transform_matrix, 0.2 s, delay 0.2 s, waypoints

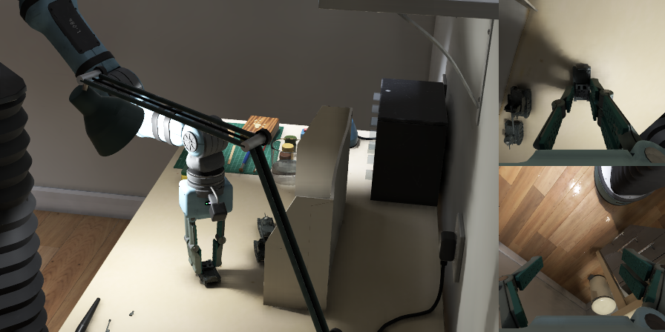R 429 -354 100, 0 0 -100, 0 100 0, 120. L 477 334 36, 0 0 -100, -26 -96 0, 27. Camera 1554 -343 793, -74 53 -41, 57 82 2
right matrix: -1.000 0.000 -0.001 0.429 0.000 1.000 -0.001 -0.354 0.001 -0.001 -1.000 0.100; gripper: 0.120
left matrix: 0.964 -0.264 0.003 0.477 -0.264 -0.964 0.001 0.334 0.002 -0.002 -1.000 0.036; gripper: 0.027

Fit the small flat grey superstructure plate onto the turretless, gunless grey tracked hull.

right matrix: -1.000 0.000 0.000 0.429 0.000 1.000 -0.001 -0.354 0.000 -0.001 -1.000 0.099
left matrix: 0.964 -0.264 0.005 0.477 -0.264 -0.964 -0.001 0.334 0.005 -0.001 -1.000 0.044
